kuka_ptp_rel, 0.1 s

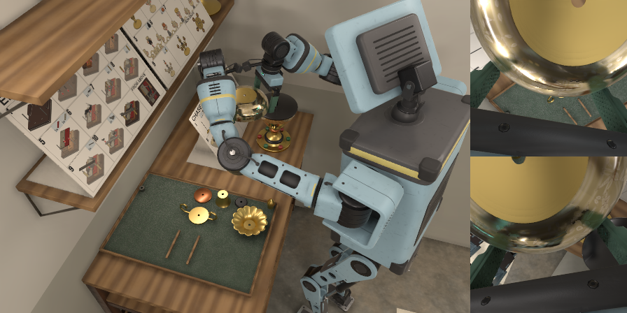R joints 91 6 -53 82 75 -116 6, 473 -5 402, 7 14 -99, 88 -47 0, 110. L joints 97 16 -58 62 83 -115 -71, 542 128 403, -7 -14 -99, -89 46 0, 110. Torso joints 517. Base. Camera -130 884 1274, 43 -52 -74, -78 -63 -1

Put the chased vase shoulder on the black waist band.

R: PTP_REL {A1 0.05, A2 -0.14, A3 -0.07, A4 -0.24, A5 -0.06, A6 0.05, A7 -0.07}
R: GRIP(109.6)
L: PTP_REL {A1 -0.02, A2 0.07, A3 0.01, A4 -0.08, A5 -0.01, A6 0.02, A7 -0.15}
L: GRIP(109.4)
SET_base({forward 0.6, left -1.1, turn_left -0.74})
